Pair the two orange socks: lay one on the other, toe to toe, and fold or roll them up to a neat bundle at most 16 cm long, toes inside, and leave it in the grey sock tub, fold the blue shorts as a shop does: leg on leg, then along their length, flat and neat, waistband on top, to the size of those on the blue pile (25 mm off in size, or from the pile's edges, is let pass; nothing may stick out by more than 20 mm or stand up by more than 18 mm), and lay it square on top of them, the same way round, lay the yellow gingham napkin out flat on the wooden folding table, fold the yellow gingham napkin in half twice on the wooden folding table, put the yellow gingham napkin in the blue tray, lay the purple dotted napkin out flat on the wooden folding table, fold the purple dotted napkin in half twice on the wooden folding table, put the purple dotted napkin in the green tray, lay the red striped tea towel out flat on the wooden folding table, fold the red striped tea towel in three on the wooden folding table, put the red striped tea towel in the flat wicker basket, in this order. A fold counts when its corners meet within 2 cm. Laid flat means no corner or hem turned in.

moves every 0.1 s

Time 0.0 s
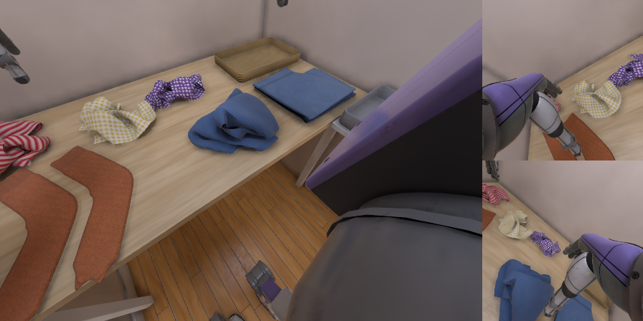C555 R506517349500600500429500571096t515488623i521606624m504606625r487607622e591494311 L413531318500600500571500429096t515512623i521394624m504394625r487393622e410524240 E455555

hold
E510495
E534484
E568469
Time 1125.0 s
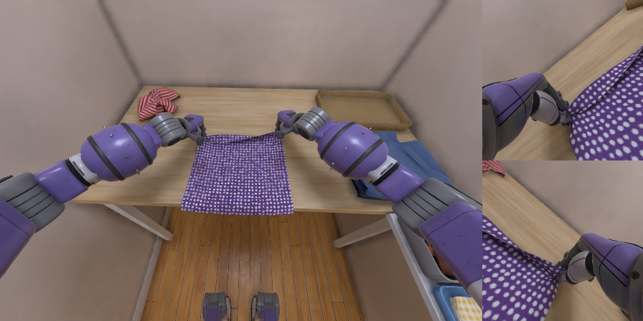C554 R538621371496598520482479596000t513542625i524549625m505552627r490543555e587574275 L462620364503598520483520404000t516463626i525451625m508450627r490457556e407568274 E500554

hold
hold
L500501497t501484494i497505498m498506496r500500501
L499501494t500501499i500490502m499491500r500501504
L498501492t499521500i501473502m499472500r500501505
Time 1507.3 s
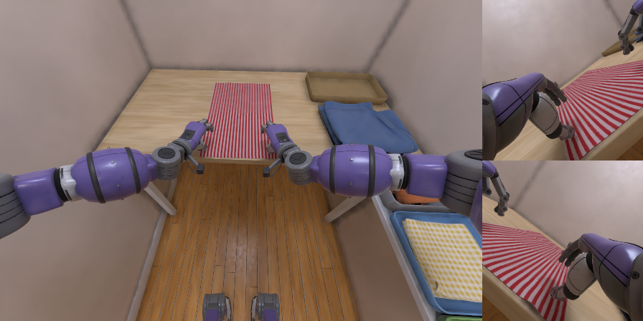C554 R524617358488582556482443580050t515514624i524580625m506579625r490540566e596558281 L469617360515582555478557421050t515486625i524421626m507420626r490460566e400562271 E500554

R500509503e496504500 L501508503
R500508503e496504501 L501508503
R500507503 L500508502
R501505501 L499505501
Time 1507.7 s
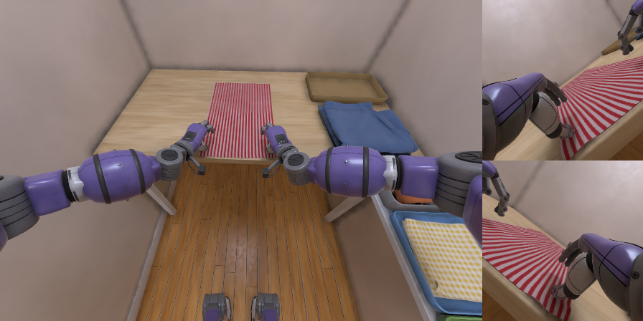C554 R524620359487582556482443580048t515516624i524580625m506579625r490540566e594560282 L469620361515582555478557421048t515484624i524421626m507420626r490460566e402564272 E500554

Lt500502500
Lt500503500
Rt500496501 Lt500504500
R500503500t500495501 L500502500
R500503497 L500502497t500505501
R500503494t500494500 L500502494
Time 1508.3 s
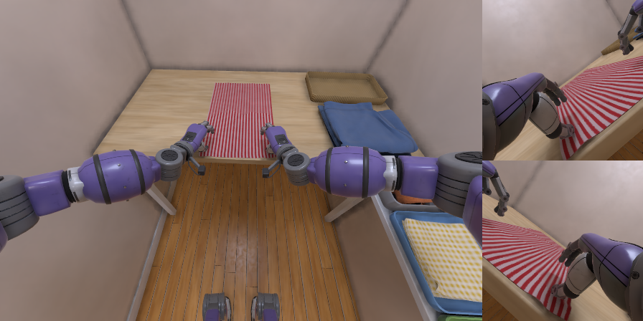C554 R524620358488582556482443580046t515518624i524580625m506579625r490540566e594560282 L469620360515582555478557421047t515483624i524421626m507420626r490460566e402564272 E500554

R501503491t501493500 L499502492t500507501e497498497
R501503490t501491500 L499502491t500508500e497498497
R501503490 L499502492t500509500e496500496
R500503490500500500500t500490501 L499502491e496501496
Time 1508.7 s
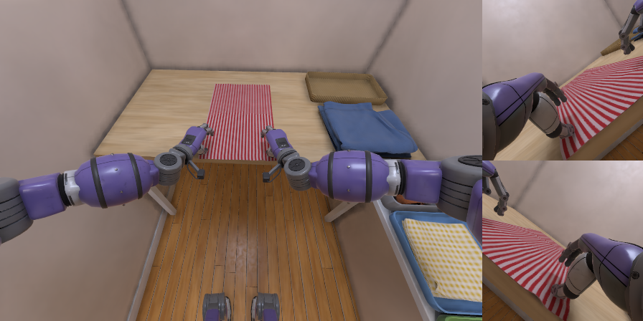C554 R524620355488582556482443580046t515518624i524580625m506579625r490540566e596560280 L468620357515582555478557421047t515483624i524421626m507420626r490460566e400564270 E500554

R501503490 L499502491t500509500e496500496
R501503490t500489501 L500502490t500509500
R501503490t500489500 L500503491t500509500
R500504490t500488500 L499503492t500509500
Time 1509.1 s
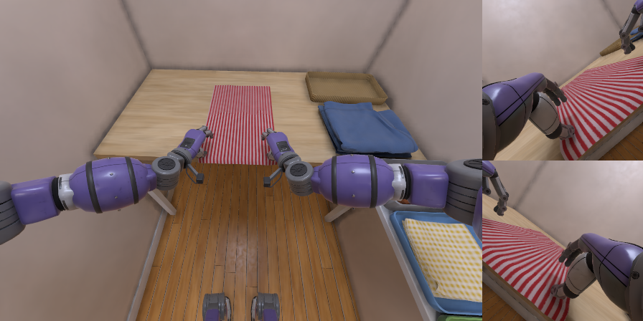C554 R524620351487582556482442580047t515517624i524580625m506579625r490540566e597560279 L468620354515582555478557421049t515484624i524421626m507420626r490460566e399564269 E500554

R500504494t500488500 L499503494
Rt500488500
Rt500487500 Lt500510501
hold
R500503498t500487500 L500502499
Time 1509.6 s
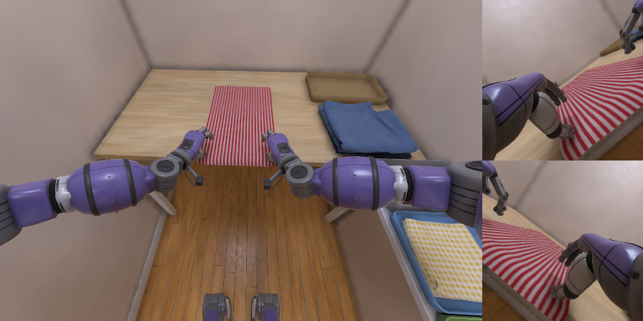C554 R524620350488582556482442580048t515516624i524580625m506579625r490540566e597561278 L468620353515582555478557421049t515485625i524421626m507420626r490460566e398564268 E500554

R500500498t500487500 L500500499t500510500
R501497499t500487500 L500496499t500510500
R501494499 L500493499
R501493499t500493500 L499492500
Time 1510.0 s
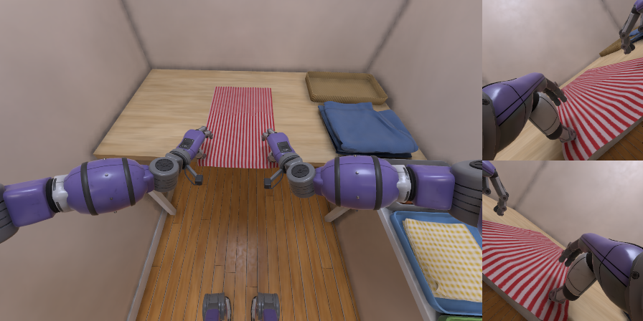C554 R524618349488582556482443580058t515506625i524580625m506579625r490540566e598560278 L468618352515582555478557421058t515493625i524421626m507420626r490460566e398563268 E500554

R501495500t500498500 Lt500497500
Rt500508500 L500498500t500493500
Rt500510500 Lt500493500
Rt500508500 Lt500495500
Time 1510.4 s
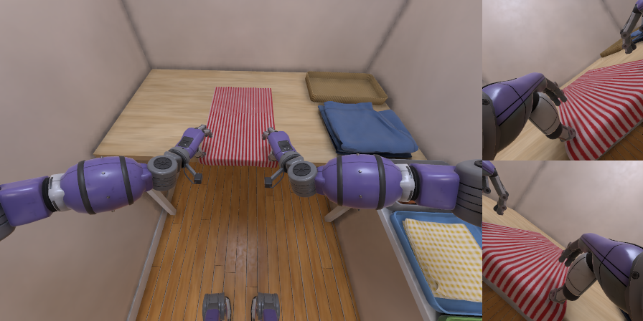C554 R525617349488582556482443580054t515510625i524580625m506579625r490540566e599559278 L468617352515582555478557421053t515488625i524421626m507420626r490460566e397562268 E500554

Rt500504500
hold
hold
R500498496502501500500t500497500i500503500m500504500 L500499495502499500500t500503500i500497500m500497500
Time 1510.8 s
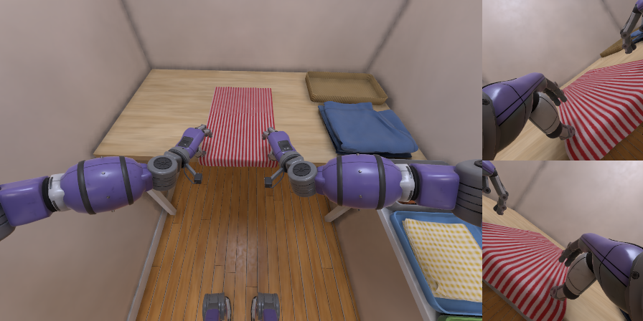C554 R525617349488582556482443580050t515514625i524580625m506579625r490540566e599559278 L468617352515582555478557421051t515486625i524421626m507420626r490460566e397562268 E500554

R501496491503501501500t500491500i500509500m500509500e502500497 L499497490503498499500t500508500i500491500m500492500
R502495485505502501500t500488500i500511500m500512500e504502495 L498495484505498498500t500512500i500488500m500488500
R503495481506503501500i500508500 L497494481506497498500
R503498479505503501500t500496500 L497498479505497499500
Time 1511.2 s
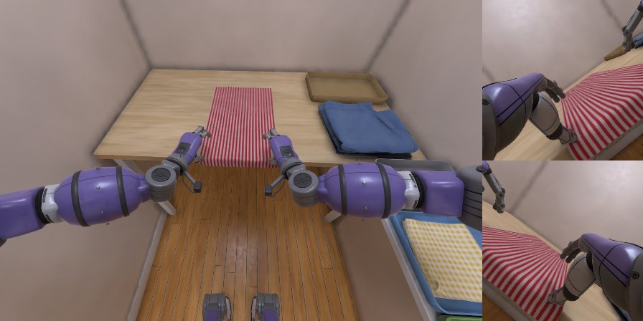C554 R526615344488578562485437576073t515503625i524591625m506591625r490540566e600560275 L467614346515578561482563424073t515497625i524409626m507409626r490460566e395564263 E500554

R502501482504502501500 L498502480504498499500e496503490
R502509484 L498510482
R502515488 L498514487
R501519492 L498519492
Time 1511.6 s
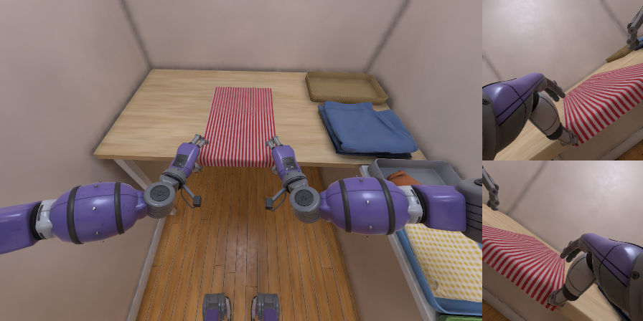C554 R527618337489576565487434574075t515502625i524591625m506592625r490540566e601564272 L466618339514576564484565426076t515498625i524408626m507408626r490460566e394566259 E500554

R500520496 L499521497
R500521501e492508502 L500522501
R500519505e491506504 L501519504
R499515508 L502516508
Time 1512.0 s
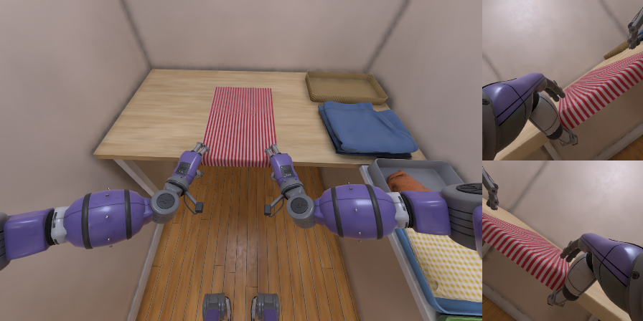C554 R527626337489575565487434574075t515502625i524591625m506592625r490540566e598568272 L466626339514576564484565426076t515498625i524408626m507408626r490460566e397570259 E500554

R498512511 L502511512
R498507513 L501507513
R499503513 L501503513
R499501512 L501501513
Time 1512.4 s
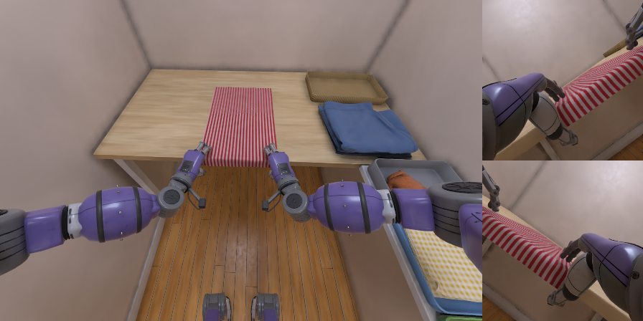C554 R526630342489576565487434574075t515502625i524591625m506592625r490540566e595569273 L467630344514576564484565426076t515498625i524408626m507408626r490460566e400572261 E500554

R499500512 L501500512e504499508
R499500510 L500500509e503498507
R500500507 L500499506
L500499503
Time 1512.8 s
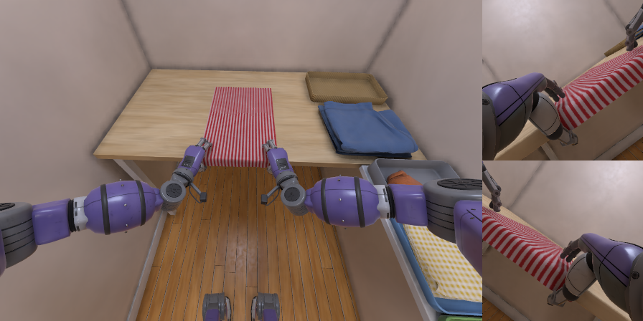C554 R526630346489576564487435575075t515502625i524591625m506592625r490540566e594569275 L467630348514576564484565426076t515498625i524408626m507408626r490460566e401572264 E500554

L500500501
hold
hold
R500500499503500500500 L500501498503500500500
R500501498506500501500 L499501497505500499500
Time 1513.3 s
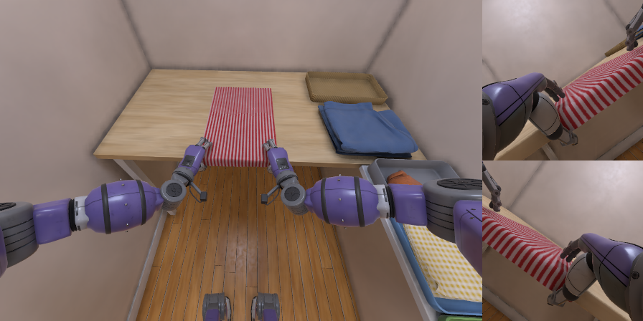C554 R526630347489575566487433573075t515502625i524592625m506592625r490540566e594569275 L467630348514575565484567427076t515498625i524408626m507408626r490460566e402572264 E500554

R500502495508500502500 L499502495508500498500
R500502494510500502500e495508497 L499501495510501498500
R501502494511499502500 L499502494511501497500
R501501494511499502500 L499502494512501497500
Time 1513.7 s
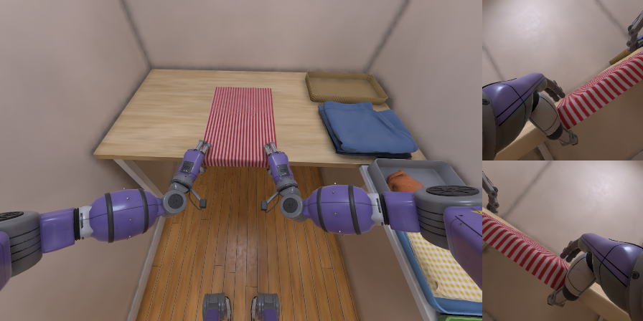C554 R526630345486564575489424563075t515502625i524592625m506592625r490540566e592573273 L467630347517565574486576437076t515498625i524408626m507408626r490460566e403576261 E500554

R501501495512499502500 L500502495512501497500
R500501497512499502500 L499501497511501497500
R500501499512499502500 L499500499511501497500
R501500500511499502500 L499500500511501498500
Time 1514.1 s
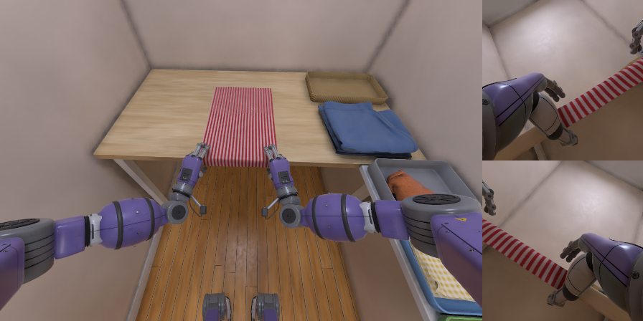C554 R526629344483550585490413549075t515502625i524592625m506592625r490540566e589578271 L466630345521550584488586451076t515498625i524408626m507408626r490460566e406580260 E500554

R501499501510499502500 L500499501510501498500
R501498501508500502500 L499498502508500498500
R500497501506500501500 L499496502506500498500
R500496502 L499496501504500499500
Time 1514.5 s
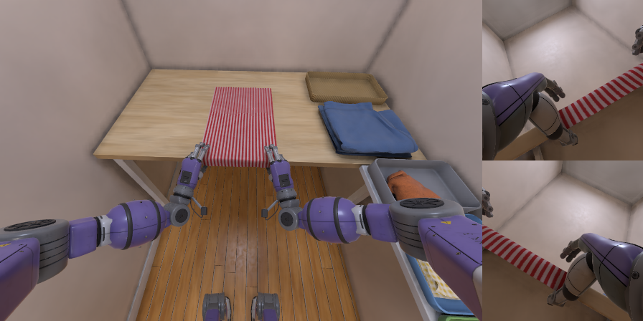C554 R526628344482539590492408538075t515502625i524592625m506592625r490540566e585580271 L466628346523539589490592462076t515498625i524408626m507408626r490460566e410582260 E500554

R500496501501500500500 L500496501
R501496501 L500497501
hold
hold
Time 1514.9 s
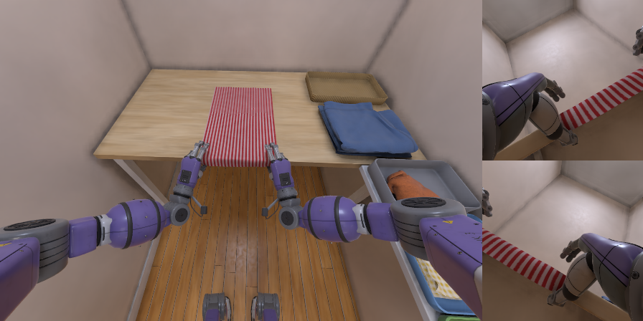C554 R526627345482538591492407537075t515502625i524592625m506592625r490540566e586580271 L466627346523537590490593464076t515498625i524408626m507408626r490460566e410582260 E500554

hold
hold
R500500498t500504500i500495500m500495500 L500500498t500497500i499504500m500505500
R499500496 L500500497
R500500495t500504500i500495500m500495500 L500500496i500504500m500505500
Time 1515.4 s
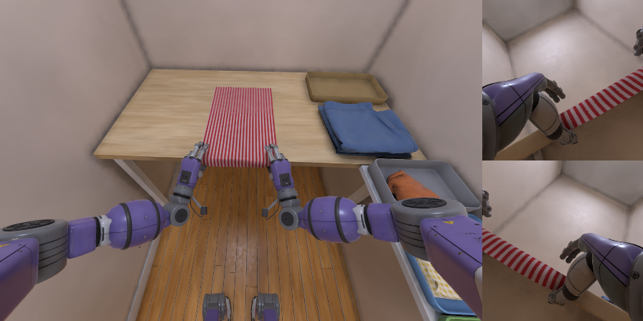C554 R526627344482538591492407537068t515505625i524588625m506588625r490540566e586580270 L466627346523538590490593464070t515496625i523411626m507412626r490460566e410582260 E500554

R500500495t500504500i500497500m500496500 L499499495t500497500i500504500m500504500
R500500496t500504500 L499499495
R500500496i500498500 L500500496t500497500
R501500497t500509500i500494500m500495500r500501498 Lt500497500
